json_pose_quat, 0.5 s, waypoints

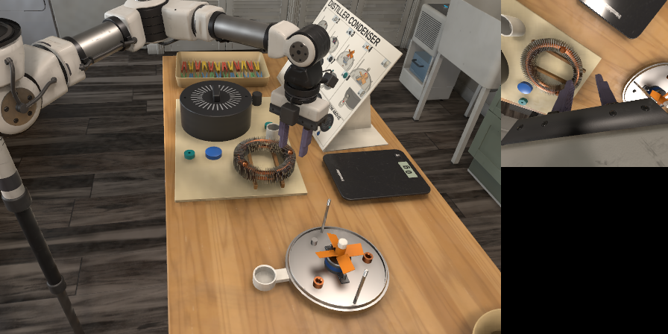R 762 73 120, 0 0 -100, 72 -70 0, 41. Base. Camera 560 -615 632, 12 77 -63, 99 -12 5
{"arm": {"position": [0.762, 0.073, 0.120], "rotation": [0.001, 0.921, 0.389, -0.002], "gripper": 0.041}, "base": [0.000, 0.000, 0.000]}

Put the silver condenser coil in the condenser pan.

{"arm": {"position": [0.758, 0.093, 0.096], "rotation": [-0.001, 0.921, 0.390, -0.002]}}
